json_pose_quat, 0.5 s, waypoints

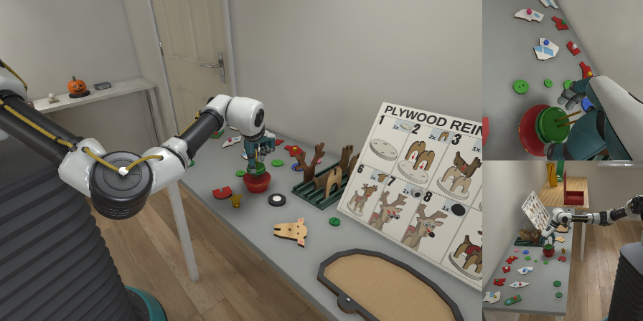R 486 -482 867, 1 -2 -100, 96 27 0, 59, tips 15 9 124, 24 84 126, 6 83 125, -10 41 65, -21 39 59. Base. Camera -139 -858 1297, 72 49 -50, 53 -85 -8
{"arm": {"position": [0.486, -0.482, 0.867], "rotation": [0.008, 0.604, 0.797, -0.004], "gripper": 0.059, "thumb": [0.015, 0.009, 0.124], "index": [0.024, 0.084, 0.126], "middle": [0.006, 0.083, 0.125], "ring": [-0.010, 0.041, 0.065], "little": [-0.021, 0.039, 0.059]}, "base": [0.000, 0.000, 0.000]}

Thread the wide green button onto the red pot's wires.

{"arm": {"position": [0.486, -0.482, 0.912], "gripper": 0.060, "thumb": [0.015, 0.009, 0.125], "ring": [-0.010, 0.041, 0.066]}}
